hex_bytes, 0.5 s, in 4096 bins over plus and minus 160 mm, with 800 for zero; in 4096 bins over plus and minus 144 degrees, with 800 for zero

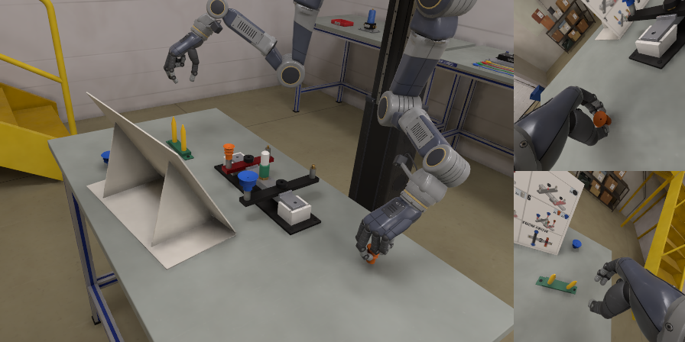R -212 413 1292, 0 100 0, -94 0 -33, 37, tips 15 21 124, 23 72 125, 6 73 125, -10 41 66, -21 39 59. L 283 595 706, 0 100 0, 95 0 31, 19, tips 16 -27 124, 24 -63 125, 6 -61 125, -10 -40 62, -21 -40 56. Base. Camera 635, 2 50 87, 100 -5 0

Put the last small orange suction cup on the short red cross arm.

8008008008008008009E58008008008008008008008008008008008008008008009717B93728067FE871F3C8007CC7F17FB8167FE8028147FE8027F47C87F67F67D0800800800
